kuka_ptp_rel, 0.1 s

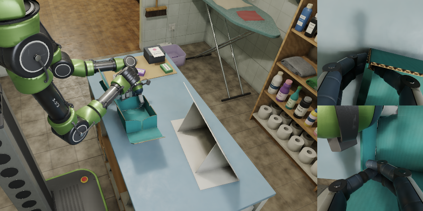R joints -32 6 94 43 -74 118, 443 111 115, 1 17 -98, 2 -98 -17, 0, tips 0 4 140, 12 1 144, -12 6 143. L joints 1 10 73 54 -82 83, 540 109 25, 8 -23 -97, 3 -97 23, 2, tips 0 7 141, 12 -11 146, -12 -14 148. Torso joints 745. Base. Camera 142 -864 1025, 34 64 -69, 91 -42 6

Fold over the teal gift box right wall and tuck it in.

R: PTP_REL {A1 -0.04, A2 -0.78, A3 0.68, A4 0.32, A5 1.01, A6 -0.71}
L: PTP_REL {A1 -1.07, A2 0.30, A3 0.10, A4 -2.27, A5 0.86, A6 2.73}
L: GRIP(0.0)
